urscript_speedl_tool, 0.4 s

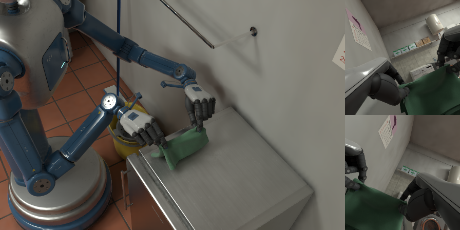R 14 1217 908, 63 62 -46, 35 -76 -55, 0, tips 16 57 174, 23 82 177, 10 64 89, -14 61 80, -31 59 72. L 163 1221 1006, 12 65 -75, -37 73 57, 0, tips 27 -58 175, 24 -79 177, 10 -64 89, -14 -61 80, -31 -59 72. Camera 2176, 3 75 66, 100 -4 0

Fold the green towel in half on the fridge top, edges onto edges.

speedl(in_tool([-0.006, 0.006, 0.020, 0.00, 0.00, 0.00]), a=5) # right
rq_move(255) # right
set_thumb([0.000, 0.000, 0.000]) # right
set_index([0.000, 0.000, 0.000]) # right
set_middle([0.000, 0.000, 0.000]) # right
set_ring([0.000, 0.000, 0.000]) # right
set_little([0.000, 0.000, 0.000]) # right
speedl(in_tool([-0.007, -0.009, 0.020, 0.02, 0.00, 0.00]), a=5) # left
rq_move(255) # left
set_thumb([0.000, 0.000, 0.000]) # left
set_index([0.000, 0.000, 0.000]) # left
set_middle([0.000, 0.000, 0.000]) # left
set_ring([0.000, 0.000, 0.000]) # left
set_little([0.000, 0.000, 0.000]) # left
